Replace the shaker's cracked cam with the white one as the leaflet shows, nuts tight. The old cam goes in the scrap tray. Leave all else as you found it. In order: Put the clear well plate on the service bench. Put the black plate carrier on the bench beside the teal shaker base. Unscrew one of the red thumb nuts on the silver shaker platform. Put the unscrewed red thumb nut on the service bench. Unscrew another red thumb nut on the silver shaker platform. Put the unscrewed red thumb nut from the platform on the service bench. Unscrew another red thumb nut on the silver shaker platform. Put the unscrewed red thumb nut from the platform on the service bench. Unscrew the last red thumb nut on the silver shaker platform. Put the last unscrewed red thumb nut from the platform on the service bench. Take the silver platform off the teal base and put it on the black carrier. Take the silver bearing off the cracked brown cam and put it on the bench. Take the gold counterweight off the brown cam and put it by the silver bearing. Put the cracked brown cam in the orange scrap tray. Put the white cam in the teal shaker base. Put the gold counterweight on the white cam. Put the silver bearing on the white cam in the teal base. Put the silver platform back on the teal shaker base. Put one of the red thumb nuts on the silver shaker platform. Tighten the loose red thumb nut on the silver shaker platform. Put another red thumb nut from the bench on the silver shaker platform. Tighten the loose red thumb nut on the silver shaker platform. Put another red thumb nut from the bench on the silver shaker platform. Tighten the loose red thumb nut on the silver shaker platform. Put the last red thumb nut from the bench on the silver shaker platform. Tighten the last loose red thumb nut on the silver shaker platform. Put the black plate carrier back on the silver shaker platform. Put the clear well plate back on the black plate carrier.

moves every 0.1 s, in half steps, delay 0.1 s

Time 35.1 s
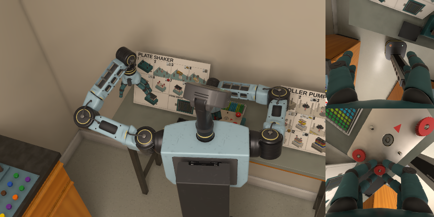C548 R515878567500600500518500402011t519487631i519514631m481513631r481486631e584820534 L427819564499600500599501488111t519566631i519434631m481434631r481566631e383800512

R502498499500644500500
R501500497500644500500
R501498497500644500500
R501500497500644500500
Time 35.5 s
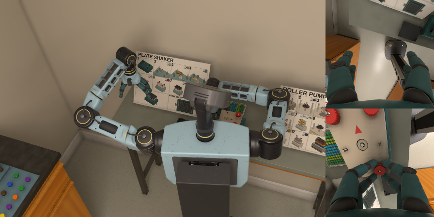C548 R515878568500600500438500422011t519487631i519514631m481513631r481486631e584822533 L427819564499600500599501488111t519566631i519434631m481434631r481566631e383800512

R501500497500644500500
R501500497500636500500
R504498498500598500500
hold
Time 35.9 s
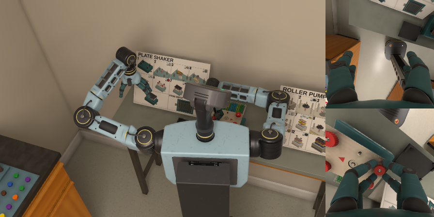C548 R515878568500600500400500499011t519487631i519514631m481513631r481486631e584825533 L427819564499600500599501488111t519566631i519434631m481434631r481566631e383800512

hold
hold
hold
Rt500505500i500496500m500495500r500505500
hold
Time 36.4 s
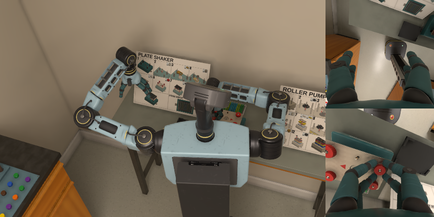C548 R515878568500600500400500506009t519488631i519513631m481513631r481487631e584825533 L427819564499600500599501488111t519566631i519434631m481434631r481566631e383800512

R501498497t500505500i500496500r500505500
R501498497500498500500t500505500i500496500m500495500r500505500
R501498497500496500500i500496500m500495500r500505500
R501500497500492500500i500496500
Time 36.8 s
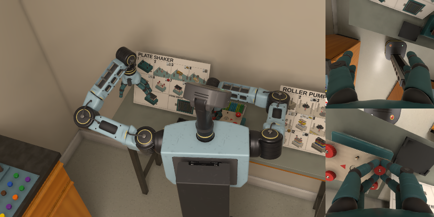C548 R515878568500600500400500505000t519494631i519509631m481508631r481493631e584825533 L427819564499600500599501488111t519566631i519434631m481434631r481566631e383800512

R501500497500480500500m500498499r500502499
R503500496500462500500t499516491i500477487m500476486r500524486
R503500496501426502500t499530479i500460467m500459466r500541465
R501500497501392502500t499537468i500453448m500453447r500548446
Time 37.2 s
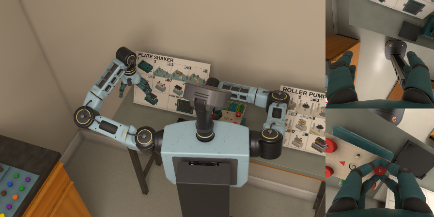C548 R515878568500600500401500485000t519496630i519506631m481505630r481495631e584824533 L427819564499600500599501488111t519566631i519434631m481434631r481566631e383800512

R501498497500368500500t500535469
R503498496500358500500t500534470
R503498496500354500500m500455448
R501498497500354500500
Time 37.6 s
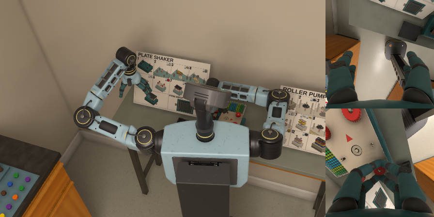C548 R515878567500600500434499425000t519498629i519506631m481504630r481495631e584823533 L427819564499600500599501488111t519566631i519434631m481434631r481566631e383800512

R501498497500354500500
R502498499500354500500
R502498499501354502500
R502498499501354502500
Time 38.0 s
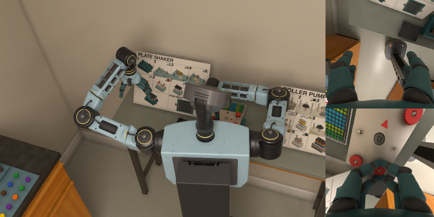C548 R515878567500600499513499401000t519498629i519506631m481504630r481495631e584821534 L427819564499600500599501488111t519566631i519434631m481434631r481566631e383800512

R501498497501356502500t499533471
R501498497500356500500
R501498497500354500500
R501500497500354500500
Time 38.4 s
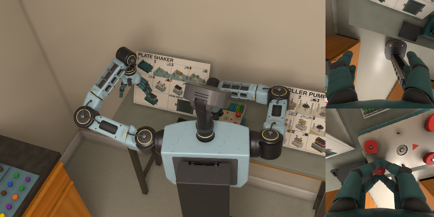C548 R516878567500600499583499444000t519498629i519506631m481504630r481495631e584819534 L427819564499600500599501488111t519566631i519434631m481434631r481566631e383800512

R501500497501354502500
R501500497501354502500
R501498497501354502500
R501498497500354500500
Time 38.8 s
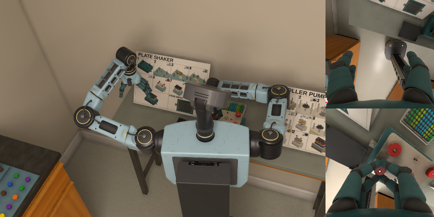C548 R516878567501600500596500527000t519498629i519506631m481504630r481495631e584817534 L427819564499600500599501488111t519566631i519434631m481434631r481566631e383800512

R501500497500354500500
R501500497500354500500
R501498497500354500500
R501498497500356500500
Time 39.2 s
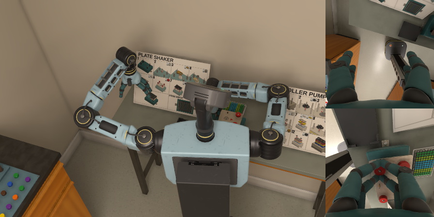C548 R516878568501600500543500590000t519498629i519506631m481504630r481495631e584816534 L427819564499600500599501488111t519566631i519434631m481434631r481566631e383800512

R501500497500356500500
R501500497500354500500
R501498497500354500500
R501498497498362501500
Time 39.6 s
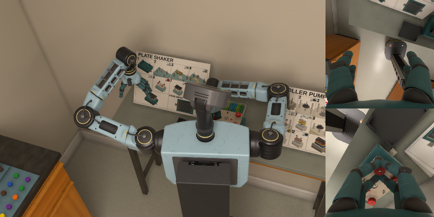C548 R516878568501600501460499592000t519498629i519506631m481504630r481495631e584815535 L427819564499600500599501488111t519566631i519434631m481434631r481566631e383800512

R501498497498402501500
R501500497500448500500
hold
hold
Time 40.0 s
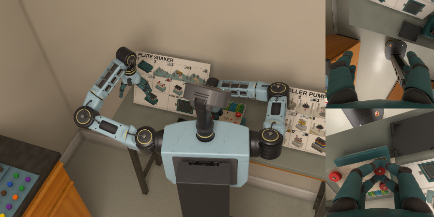C548 R515878568500600500419500559000t519498629i519506631m481504630r481495631e584814535 L427819564499600500599501488111t519566631i519434631m481434631r481566631e383800512

hold
hold
R501498497500504500500t499530476i500456455m500457455r500544454
R503498496500510500500t500516489i500470478m500472478r500529477
R503498496500526500500t500497500i500496497m500498497r500503497
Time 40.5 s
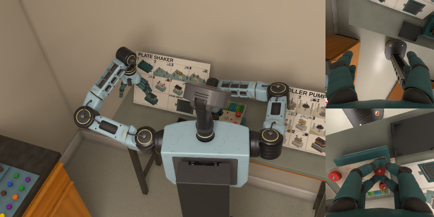C548 R515878568500600501419500559000t519498629i519506631m481504630r481495631e584814535 L427819564499600500599501488111t519566631i519434631m481434631r481566631e383800512

R503500496500546500500t500489502i500507501m500509501r500492501
R501500497500582500500m500509501r500492501
R501498497500612500500i500507501
R501498497501634502500e500500500
